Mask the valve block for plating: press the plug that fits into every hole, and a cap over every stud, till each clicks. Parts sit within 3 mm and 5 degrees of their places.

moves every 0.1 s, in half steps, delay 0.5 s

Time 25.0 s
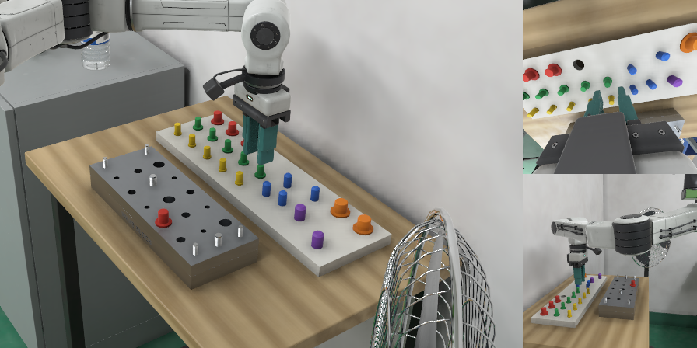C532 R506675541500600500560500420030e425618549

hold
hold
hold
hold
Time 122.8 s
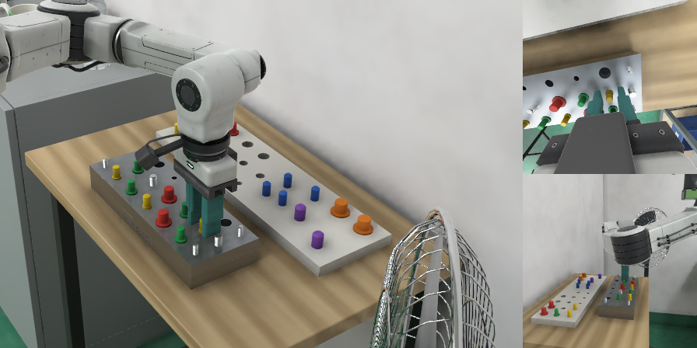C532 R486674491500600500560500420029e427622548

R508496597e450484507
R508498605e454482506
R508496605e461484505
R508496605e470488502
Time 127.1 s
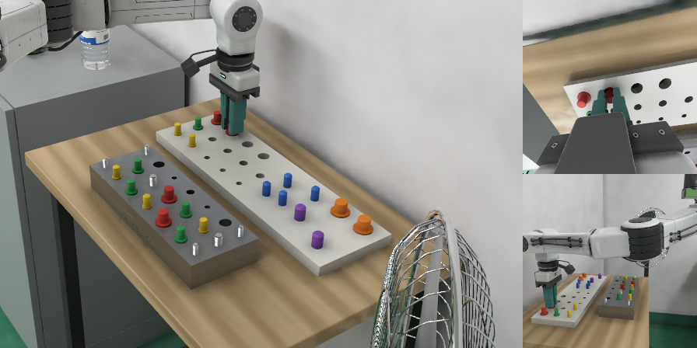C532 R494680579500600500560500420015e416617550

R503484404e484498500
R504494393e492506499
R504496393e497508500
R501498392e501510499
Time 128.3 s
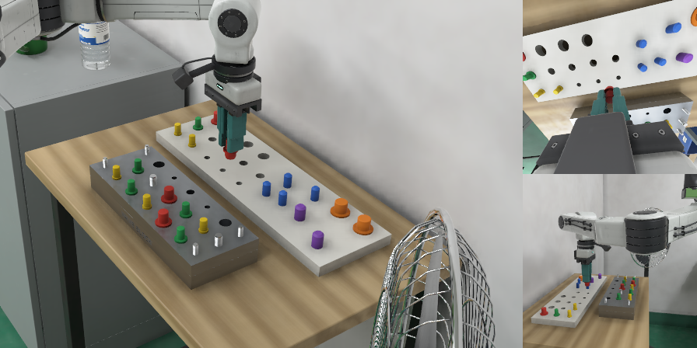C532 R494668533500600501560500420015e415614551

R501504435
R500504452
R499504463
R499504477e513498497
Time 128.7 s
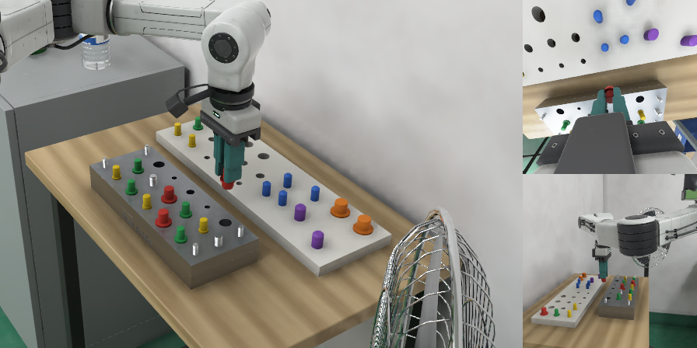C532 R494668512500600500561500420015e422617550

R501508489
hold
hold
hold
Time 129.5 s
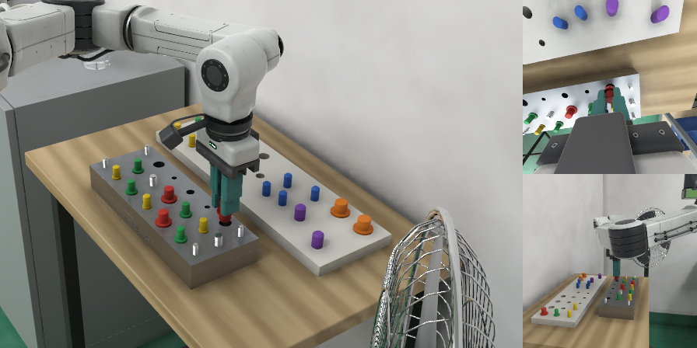C532 R494670497500600500560500420015e430619548

hold
hold
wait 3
R500502500
R500504500
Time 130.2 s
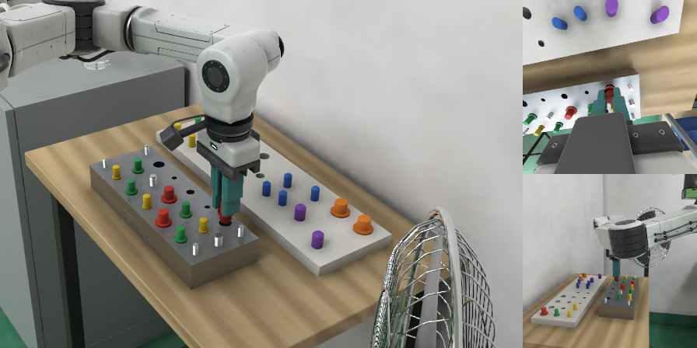C532 R494670497500600500560500420015e430619548

R500506500
R499508499
R499512499
R501512499
R500512500
R500512500
R500510500
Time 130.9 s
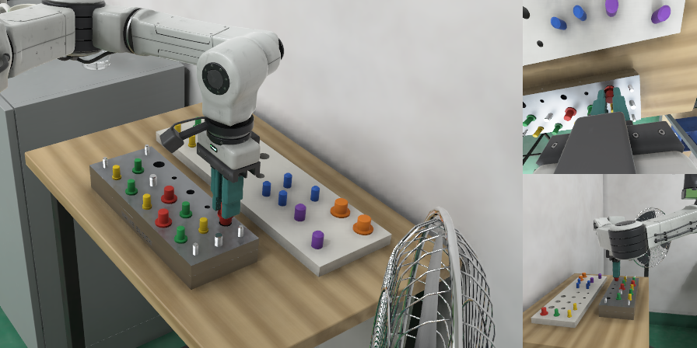C532 R494672497500600500560500420015e430620548

R501508501
R501510501
R501512501
hold
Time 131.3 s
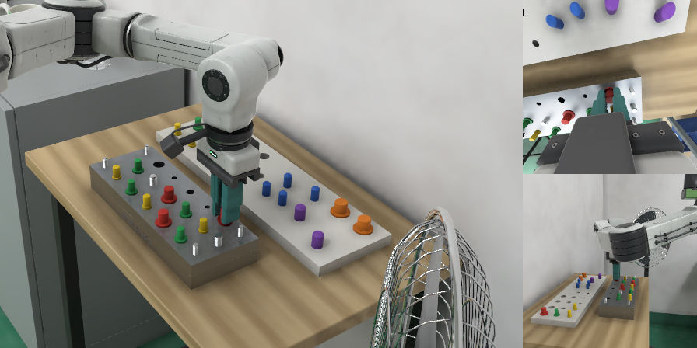C532 R494675497500600500560500420015e429622547

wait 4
R501510501
R501506501
R501504501
R501502501
R501500501
hold
hold
R501498501
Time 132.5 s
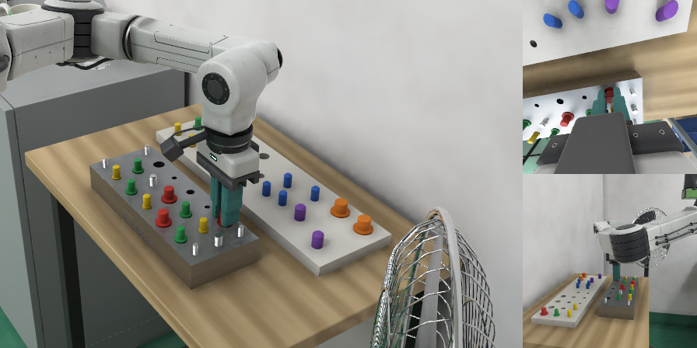C532 R494675497500600500560500420015e429622547

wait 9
R500496500
R499496501
hold
hold
hold
R499496501500500500514
hold
hold
hold
hold
R500498500
hold
hold
hold
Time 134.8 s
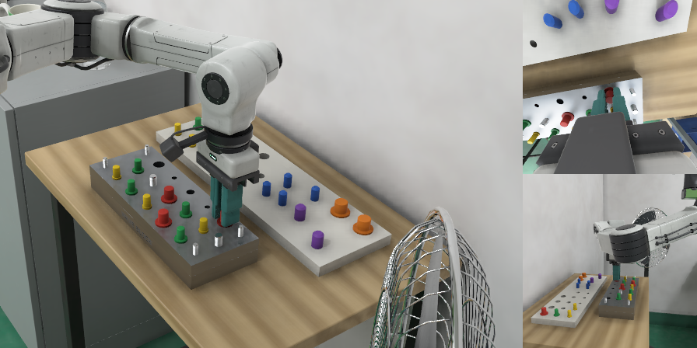C532 R494675498500600500560500420023e429622547

hold
R501494499
R500484500
R498472504
R495462512
R491460532e478470511
R486468553e460472512
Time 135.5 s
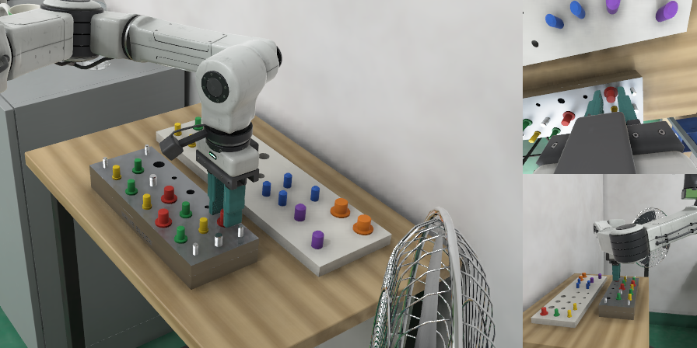C532 R494674498500600500560500420029e429622547

R479480572e440480511
R474490585
R472498597
R473500602
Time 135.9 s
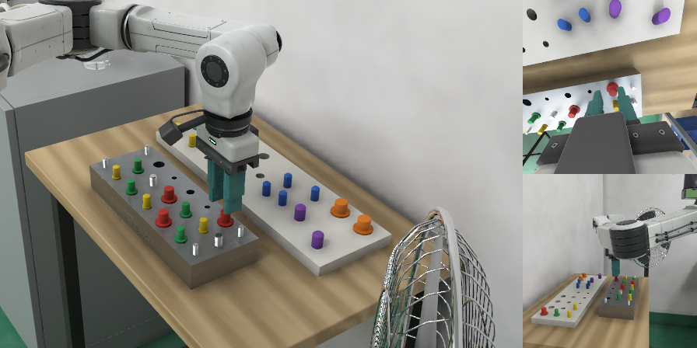C532 R493667501500600500560500420029e427617549

R471500600
R470500599e443488499
R470500599e451486498
R472500597e458490497
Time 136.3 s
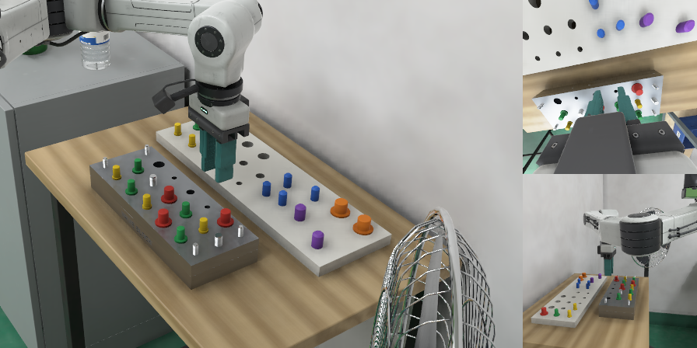C532 R488664518500600500560499420029e413615551

R473502599e465492496
R474508600e473496497
R481524584e486506496
R488542559e495518497
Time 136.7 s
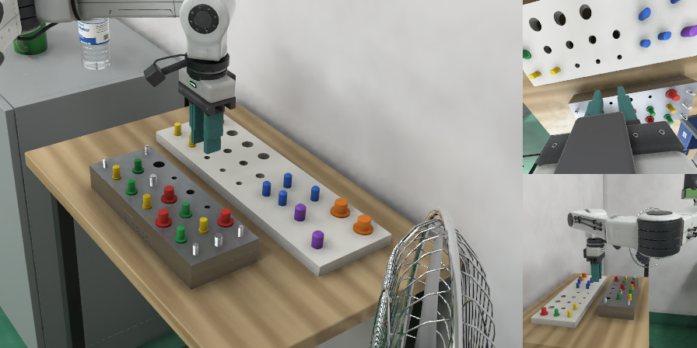C532 R482665540500600499560499420029e401613551

R494552535e499524496
R495552518e499526496
R498542507
R499536501
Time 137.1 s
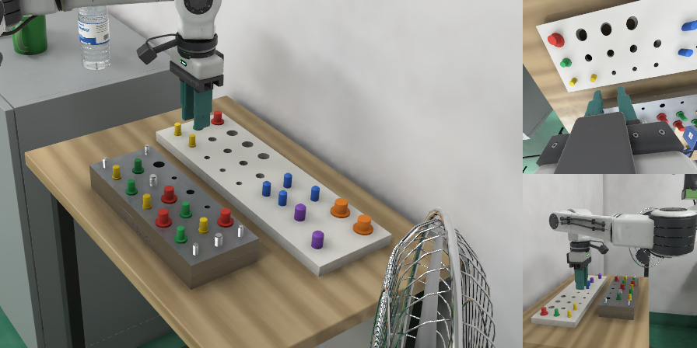C532 R477667560500600499560499420029e395613550

R500524500
R500514500
R500506500
hold
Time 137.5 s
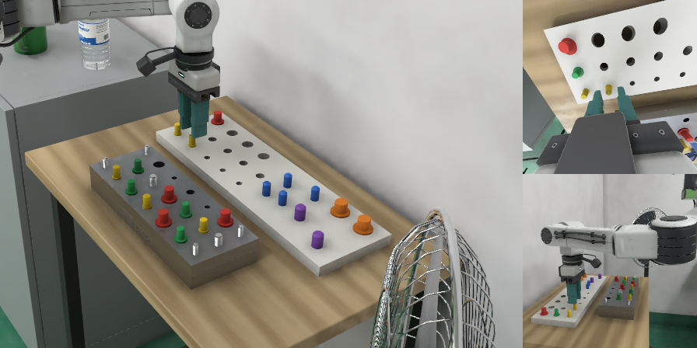C532 R476678565500600499560499420029e395618549

hold
hold
R500500500500500500471
hold
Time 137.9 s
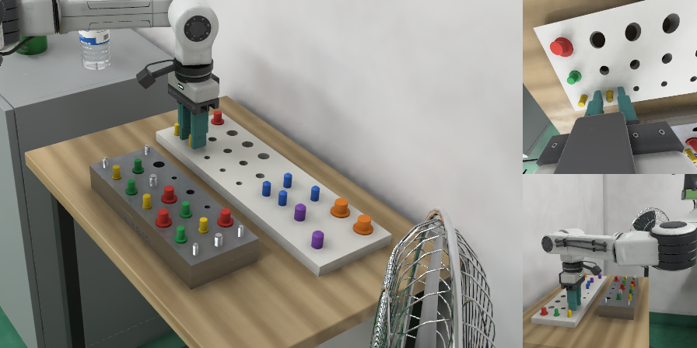C532 R476681565500600500560500420029e395620549

hold
R500498500
hold
hold
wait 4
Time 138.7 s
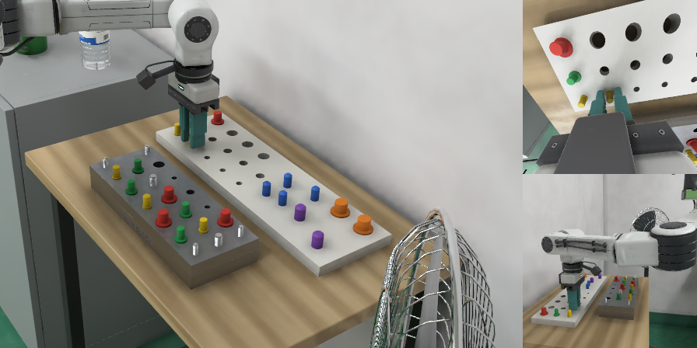C532 R476681565500600500560500420012e395620549

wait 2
R499492501
R497484500
R497470500
R499458496
R503448479
R506450455e498472504
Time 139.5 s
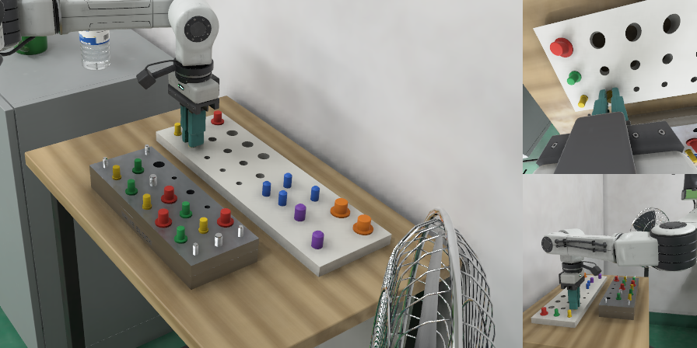C532 R476681565500600500560500420011e395620549

R512464426e504480504
R516480403
R521494394
R522498395
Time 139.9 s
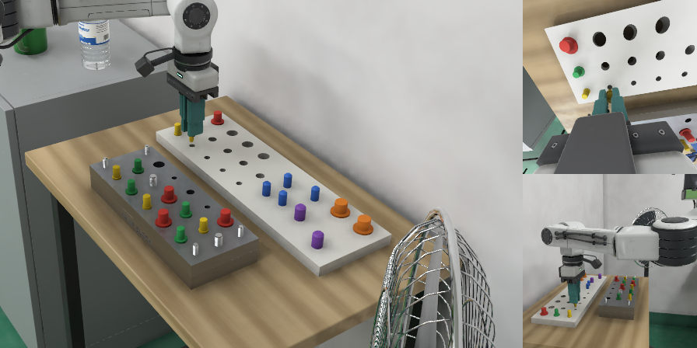C532 R476673563500600500560500420011e394616549

R522502395e540508502
R523500397
R523500405
R518500415
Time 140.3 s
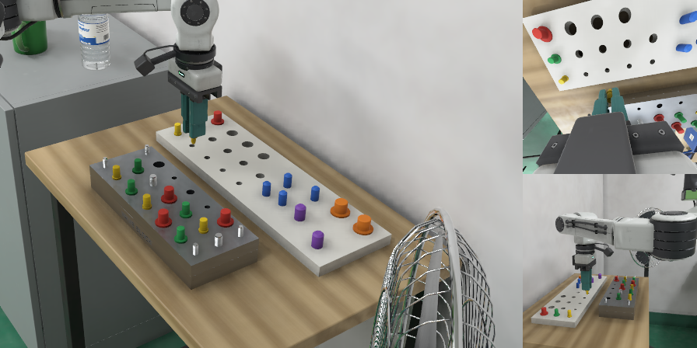C532 R479668545500600500560500420011e397614550

R516498427
R512500441e540502500
R508504455
R508506466
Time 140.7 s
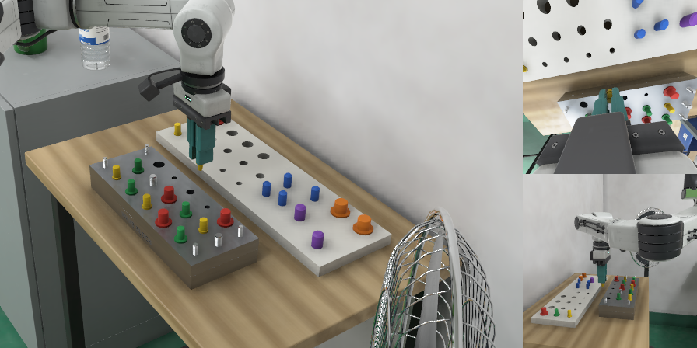C532 R483668524500600500560500420011e406616550

R504508480
R501508492
R500506497
hold
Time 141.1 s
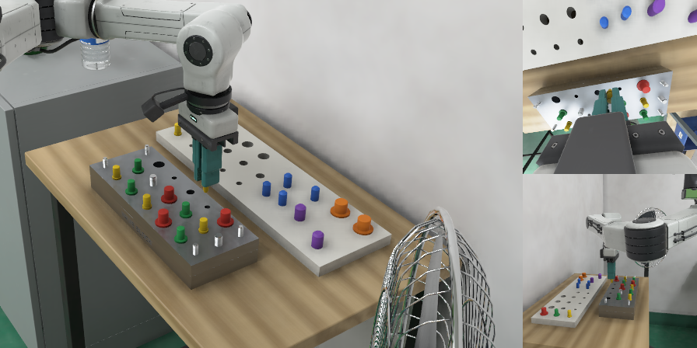C532 R486668511500600500560500420011e414618550

hold
hold
R500502497
R502506496
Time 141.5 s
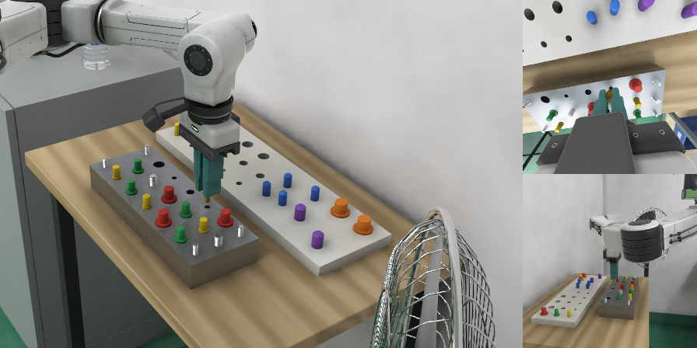C532 R487670508500600500560500420011e416619550

hold
hold
hold
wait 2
R500500500
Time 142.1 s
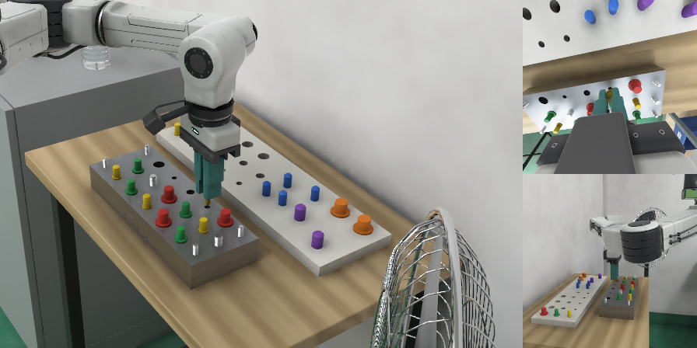C532 R487671507500600500560500420011e417620550

R497502500
R499506499
R499508499
R501510499
R501510499
R501512499
R500512500
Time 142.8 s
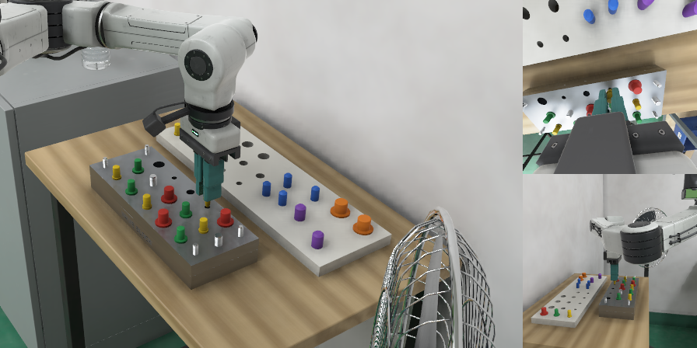C532 R487671507500600500560500420011e417620550

R500510500
R501508499
R501508499
R501510499
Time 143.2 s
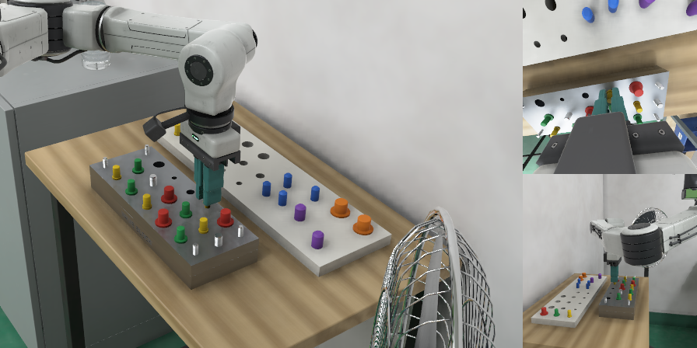C532 R487674507500600500560500420011e417621549

R501512499
hold
hold
hold
hold
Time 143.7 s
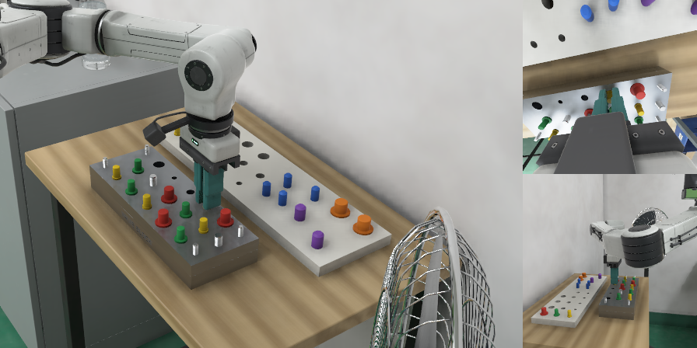C532 R487675507500600500560500420011e416622549

R501508499
R501504499
R503502497
R503500497
hold
R501498499
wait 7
R501496499
R500496500
hold
hold
hold
R500496500500500500518
hold
hold
hold
R500498500
hold
hold
hold
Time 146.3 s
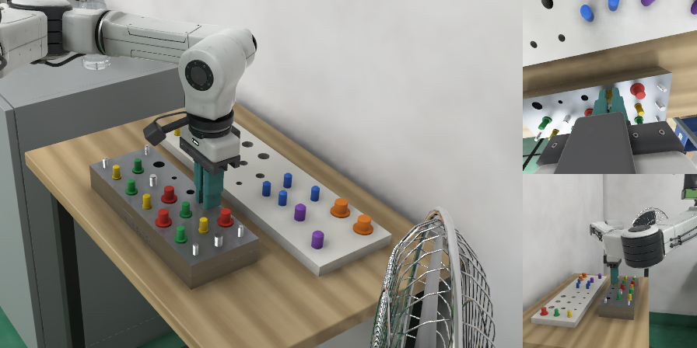C532 R487675507500600500560500420014e416622549

R500492500
R500484500
R497474508
R496470522e487474506
R494474545
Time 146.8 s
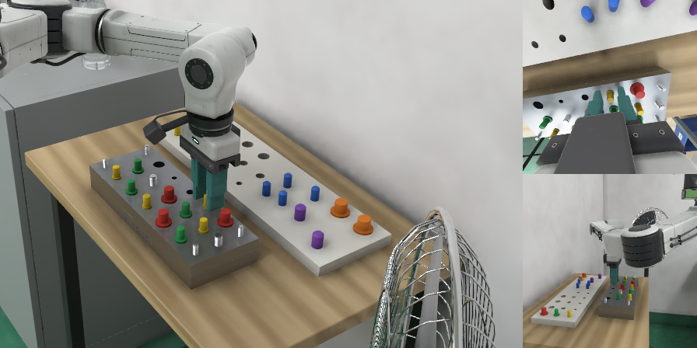C532 R487674508500600500560500420029e416622549

R492484563
R488490583
R486494595
R482498604e452486500
